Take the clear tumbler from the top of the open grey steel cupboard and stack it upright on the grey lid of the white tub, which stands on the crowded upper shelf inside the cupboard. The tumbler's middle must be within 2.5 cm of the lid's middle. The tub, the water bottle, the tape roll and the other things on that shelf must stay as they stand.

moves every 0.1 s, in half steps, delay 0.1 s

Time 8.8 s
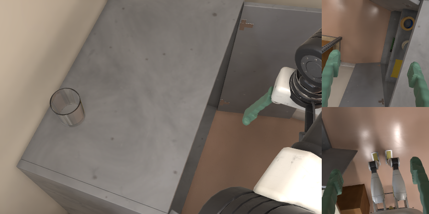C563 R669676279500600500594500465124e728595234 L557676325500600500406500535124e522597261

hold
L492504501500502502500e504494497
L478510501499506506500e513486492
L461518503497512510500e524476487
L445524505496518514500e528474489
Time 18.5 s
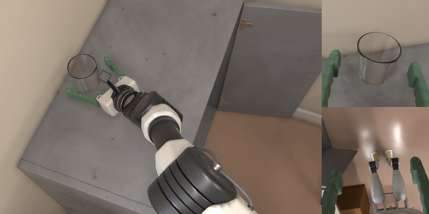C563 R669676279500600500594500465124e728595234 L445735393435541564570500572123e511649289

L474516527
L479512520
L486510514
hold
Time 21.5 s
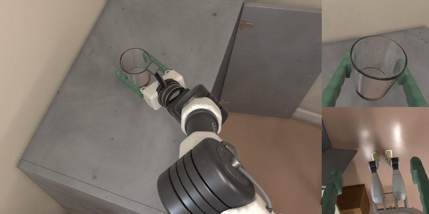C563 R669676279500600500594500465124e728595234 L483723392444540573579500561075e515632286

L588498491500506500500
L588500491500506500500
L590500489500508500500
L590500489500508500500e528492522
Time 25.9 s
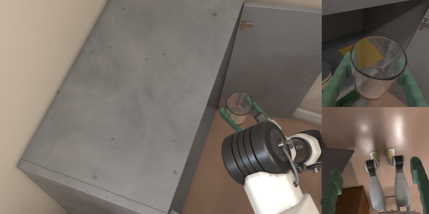C563 R671725282497600494594501465124e735645250 L554772386462541583591500541075e544677313

hold
hold
L500512498
L500526498
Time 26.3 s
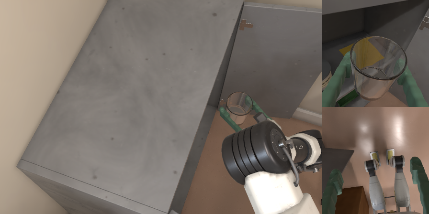C563 R671725282497600494594501465124e735645250 L554773386462541583591500541075e544678314

L498544498e497544512
L496556500e492556513
Re500498500 L490566499500498500500
L488568499500496498500e501558512
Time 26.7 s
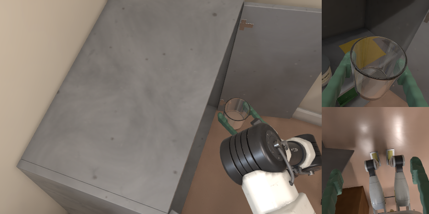C563 R671725283497600494593501464124e735646250 L553784386461541583591500542075e545688317

Re500494502 L482570496500494498500e485568506
L468574494500492500500
L461562503500492500500
L452562498498488500500
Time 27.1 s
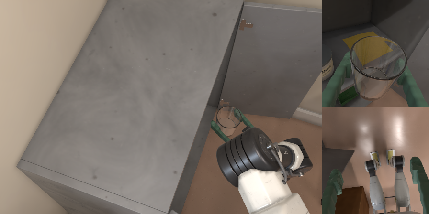C563 R670725282497600494594501465124e735645250 L546799386456540581588500548075e544701318

L443546501500484500500
R500500500 L436538500500482500500
L429528501498480500500
L429520503500480498500
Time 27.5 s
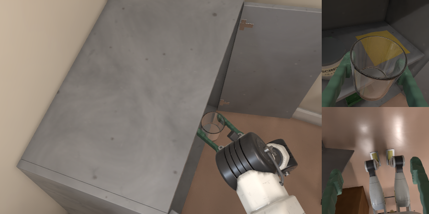C563 R670725282497600494594501465124e735645250 L533808386446540574581500559075e543707318

L433514504500480498500
L439510503500482500500
L452504500500486500500
L466502498500490500500
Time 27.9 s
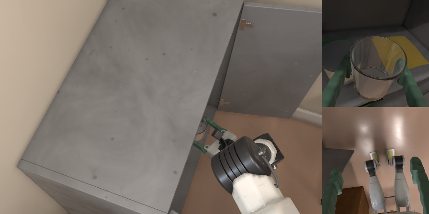C563 R670725283497600494594501465124e735645250 L520811386437541567573500569075e541710317

L482498500
hold
hold
hold
L492500499500498500500
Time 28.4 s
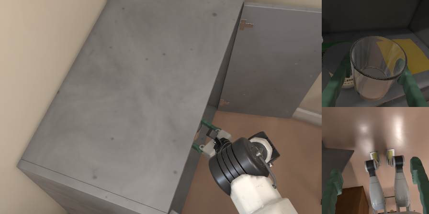C563 R671725282497600494594501465124e735645250 L517811386436541565571500570075e541710317

L480498500500496500500
L466498500500494500500
L458496501500492500500
L448496500500490500500
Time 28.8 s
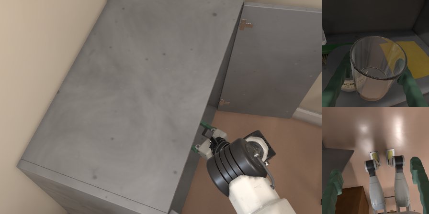C563 R671725282497600494594501465124e735645250 L511810386433540562568500573075e539710316

L444498499500490500500
L441500501500488500500
L441500501500486500500
L448502500500484500500
